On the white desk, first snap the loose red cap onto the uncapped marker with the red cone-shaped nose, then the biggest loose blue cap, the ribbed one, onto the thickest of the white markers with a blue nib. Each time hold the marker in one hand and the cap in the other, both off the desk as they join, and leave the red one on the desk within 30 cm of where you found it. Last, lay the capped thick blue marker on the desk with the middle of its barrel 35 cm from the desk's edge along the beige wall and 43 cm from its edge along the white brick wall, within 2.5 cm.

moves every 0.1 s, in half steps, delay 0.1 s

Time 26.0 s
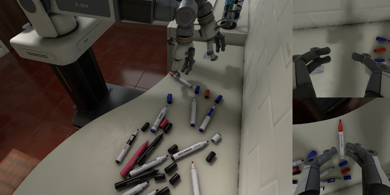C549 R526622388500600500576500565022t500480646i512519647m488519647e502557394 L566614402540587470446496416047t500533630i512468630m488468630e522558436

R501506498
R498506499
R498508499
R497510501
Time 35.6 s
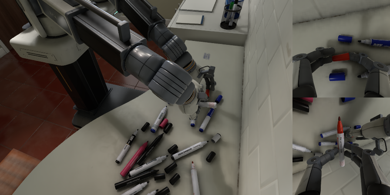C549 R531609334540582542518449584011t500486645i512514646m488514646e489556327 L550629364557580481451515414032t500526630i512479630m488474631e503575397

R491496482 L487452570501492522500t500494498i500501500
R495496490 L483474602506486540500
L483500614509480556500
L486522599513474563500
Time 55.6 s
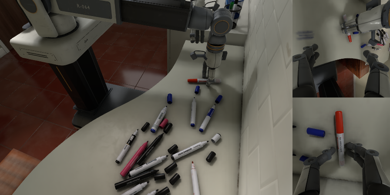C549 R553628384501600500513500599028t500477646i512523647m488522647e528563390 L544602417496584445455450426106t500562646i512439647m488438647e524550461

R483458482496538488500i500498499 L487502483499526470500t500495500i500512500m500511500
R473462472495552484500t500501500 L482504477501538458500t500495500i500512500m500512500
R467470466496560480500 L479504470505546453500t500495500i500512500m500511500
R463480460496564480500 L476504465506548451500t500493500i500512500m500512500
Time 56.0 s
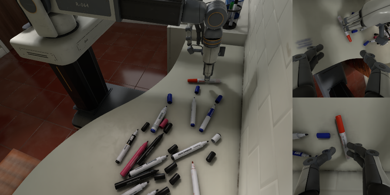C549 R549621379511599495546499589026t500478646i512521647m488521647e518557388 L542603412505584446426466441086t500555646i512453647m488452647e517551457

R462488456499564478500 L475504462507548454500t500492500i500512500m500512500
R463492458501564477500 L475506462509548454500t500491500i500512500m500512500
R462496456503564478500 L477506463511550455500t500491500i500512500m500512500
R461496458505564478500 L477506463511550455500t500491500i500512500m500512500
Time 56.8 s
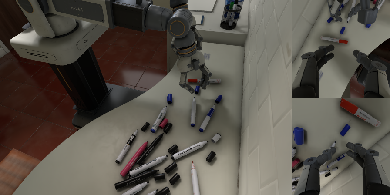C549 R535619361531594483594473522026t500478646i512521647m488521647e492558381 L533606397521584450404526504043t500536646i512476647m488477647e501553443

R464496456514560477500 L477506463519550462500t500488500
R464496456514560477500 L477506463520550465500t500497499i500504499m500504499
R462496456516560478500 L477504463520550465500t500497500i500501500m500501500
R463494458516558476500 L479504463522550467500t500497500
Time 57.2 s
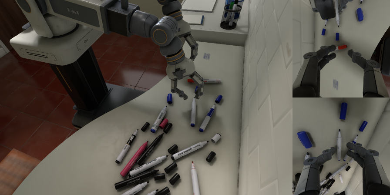C549 R528618352537590477588459477026t500478646i512521647m488521647e483559377 L528608389526585454423547542028t500525646i512480646m488480646e495554435

R463494458518558477500 L479506463523552468500m500499500
R463496458518558477500 L477506463525552470500m500499500
R464496456520558477500 L477506463524552472500
R464494456520558477500 L477504463526552473500
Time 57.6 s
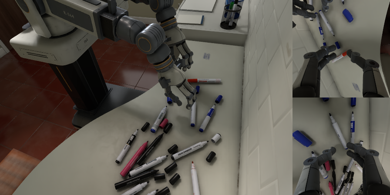C549 R520618341542587473557452434026t500478646i512521647m488521647e474560372 L523610380529586458462551577025t500522646i512479647m488480647e491555426

R464494456520556477500 L479504463526554473500
R463496458522556478500 L479504463525554475500
R463496458522556478500 L479506463526554479500
R464494456522556480500 L477506461528554480500
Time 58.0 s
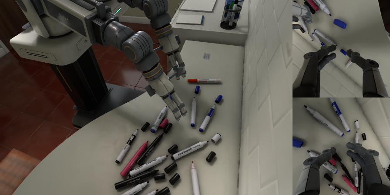C549 R513617333543585469522457412026t500478646i512521647m488521647e467561367 L519611373530588463499540592025t500522646i512479647m488479647e488555416

R464494456522556480500 L477504461527554482500
R466494457522556478500 L479504463527556484500
R465494459522556478500 L480504464526556485500
R464494456523556480500 L479506463526558485500
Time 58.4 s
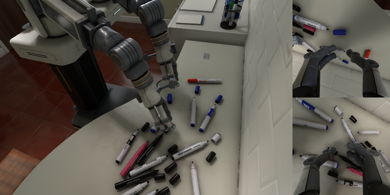C549 R506617323543584466479472406026t500478646i512521647m488521647e462561361 L515613365528591469540518590025t500522646i512479647m488479647e486555405

R464494456523556480500 L479504461527558488500
R466494457522556480500 L479504461527558490500
R465494459522558480500 L479504461525558494500
R464494456522558480500 L479506463525560496500
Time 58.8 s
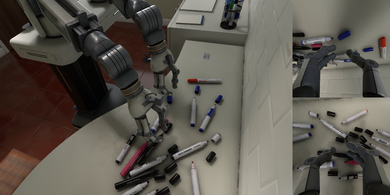C549 R498616314540584463440493420026t500478646i512521647m488521647e457560355 L510614357524594476575498567025t500522646i512479647m488479647e486555393

R464494456521556482500 L479506463524560497500
R465494459521556482500 L480506464524560497500
R468496462521558482500 L480508464523562501500
R472496465520558484500 L480510464522562503500
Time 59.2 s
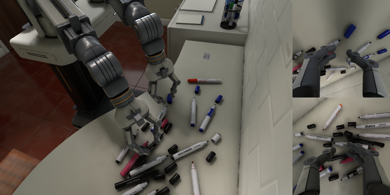C549 R491615305536584460413514452026t500478646i512521647m488521647e454559348 L506616349517597484595488527025t500522646i512479647m488479647e487555380

R477494469518556485500 L484514467521562507500
R480494477516552484500 L485516474518562508500
R486494485512540489500 L491518484516560509500
R492496493509526492500 L496518492515556511500
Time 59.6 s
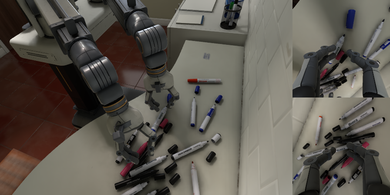C549 R486615298530586459405529491026t500478646i512521647m488521647e454558344 L502620343507600493598492481025t500522646i512479647m488479647e490558369

R496496499503514497500 L501512498511544510500
L500506500506528506500
L499502502503514503500
hold
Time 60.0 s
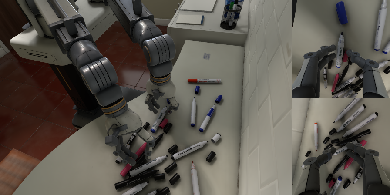C549 R486615297528586458405531500026t500478646i512521647m488521647e455558344 L502623342500600500589500454025t500522646i512479647m488479647e493560365

hold
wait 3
R501498503
L501496503
hold
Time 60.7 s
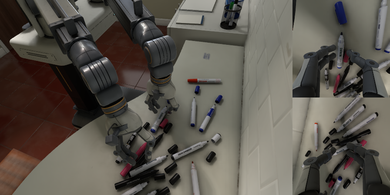C549 R486615298528586458405531500026t500478646i512521647m488521647e455558344 L502623342500600500589500454025t500522646i512479647m488479647e493560365

hold
hold
L498506499
L496514499498502499500
L496518499
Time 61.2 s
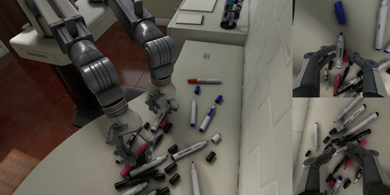C549 R486615298528586458405531500026t500478646i512521647m488521647e455558344 L502625342500600500588500453025t500522646i512479647m488479647e493561365

L497518501
L499516502
L499514502
L499512502
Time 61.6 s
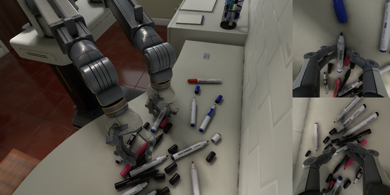C549 R486615298528586458405531500026t500478646i512521647m488521647e455558344 L502629342500600500588500453025t500522646i512479647m488479647e493565365

L499508502
L499506502
L499506502t500495500i500504500m500504500
Li500505500m500505500
hold
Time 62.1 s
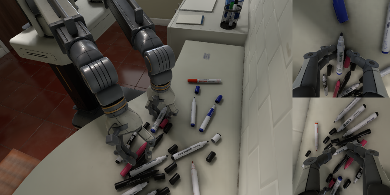C549 R486615298528586458405531500026t500478646i512521647m488521647e455558344 L502629342501600499588499453021t500520646i512481646m488482647e493565365

R499496502 Lt500494500i500505500m500505500
Lt500494500i500505500m500505500
Li500505500m500505500
L497508503t500497498i500501499m500501499
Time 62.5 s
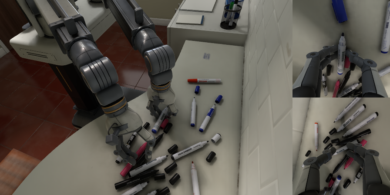C549 R486615298528586458405531500026t500478646i512521647m488521647e455558344 L502629341501600499588499453016t500518647i512485647m488485647e493565365

Lt500493497i500504498m500504498
Lt500488495i500506497m500507497
Lt500487495i500507497m500508497
Lt500488496
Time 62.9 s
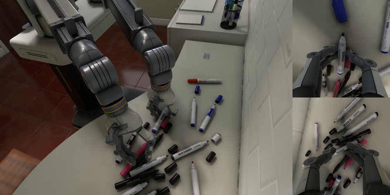C549 R486615298528586458405531500026t500478646i512521647m488521647e455558344 L502630341501600499588499453014t500517645i512486646m488486646e493566365

hold
Li500507498
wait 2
R503498509503500499500 L499496504
R508498522 L501482504
R516498541507498498500 L508460513495494496500
R523500558509498499500 L521444526487486489500
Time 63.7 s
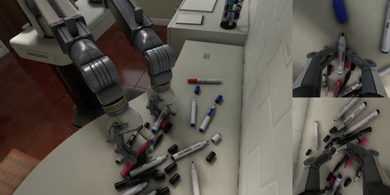C549 R487615302529587461405532500026t500478646i512521647m488521647e455558346 L503626342501600498589498454014t500516645i512485646m488485646e493562367

R528500573511498499500 L541446547475472481500
R532500582512498502500 L557458563466462476500
R532500587512498502500 L564472574460456480500
R534500587513498504500 L568480575458454486500
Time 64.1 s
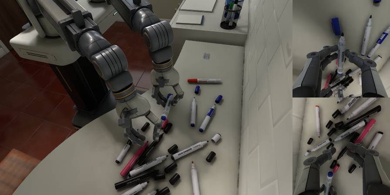C549 R494616318529590468405531502026t500478646i512521647m488521647e460557356 L514618353518596478595478480014t500516645i512485646m488485646e492557389

R534502587515498505500 L570482576460456493500
R535502585515500507500 L570484574464458501500
R535500585514500509500 L570484574465458509500
R535500585513498511500 L570482574468460515500
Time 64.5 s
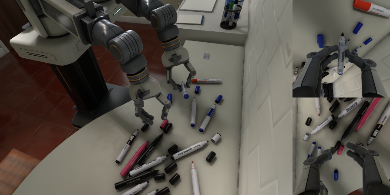C549 R500616334525594476404526504026t500478646i512521647m488521647e468555366 L527615367527589462596476513014t500516645i512485646m488485646e498558413

R535500585515498511500 L570482574472462522500
R533502583517500512500 L571482572475462530500
R533506578516500514500 L568484567482462536500
R529510571516500516500 L562484561486464542500
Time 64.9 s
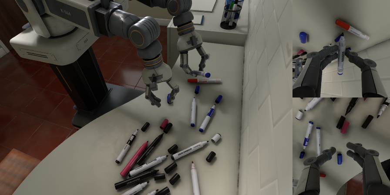C549 R508618354515598488401516506026t500478646i512521647m488521647e478555375 L544611383522585452589503546014t500516645i512485646m488485646e512557429

R522516554517500518500 L551486549491468546500
R516522535517500518500 L540488539495470547500
R509520518512500515500 L527492526500478538500
R504514508508498509500 L518494516502486526500
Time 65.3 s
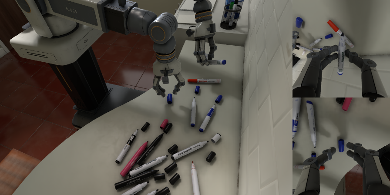C549 R512622363502600498400502507026t500478646i512521647m488521647e488557375 L552609391505587452572531563014t500516645i512485646m488485646e529554436

R499506502 L508496509502494513500
R498502499502500501500 L501496503501498504500
hold
hold
